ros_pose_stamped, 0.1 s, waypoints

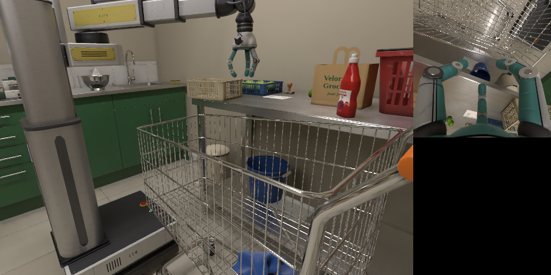R 428 -587 1067, 0 -1 -100, 8 100 -1, 59, tips 0 -38 147, 32 19 147, -32 19 146. Camera -302 -1211 1112, 61 73 -31, 76 -65 -3
pose: {position: {x: 0.4281, y: -0.5871, z: 1.0670}, orientation: {x: -0.039, y: -0.999, z: 0.004, w: 0.002}}
gripper: {position: 0.0591}
thumb: {thumb_x: 0.0000, thumb_y: -0.0376, thumb_z: 0.1467}
index: {index_x: 0.0325, index_y: 0.0187, index_z: 0.1466}
middle: {middle_x: -0.0325, middle_y: 0.0190, middle_z: 0.1463}

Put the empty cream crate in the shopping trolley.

pose: {position: {x: 0.4353, y: -0.5786, z: 1.0668}, orientation: {x: -0.036, y: -0.999, z: 0.001, w: 0.000}}
gripper: {position: 0.0588}
thumb: {thumb_x: 0.0000, thumb_y: -0.0383, thumb_z: 0.1463}
index: {index_x: 0.0322, index_y: 0.0184, index_z: 0.1465}
middle: {middle_x: -0.0323, middle_y: 0.0190, middle_z: 0.1463}
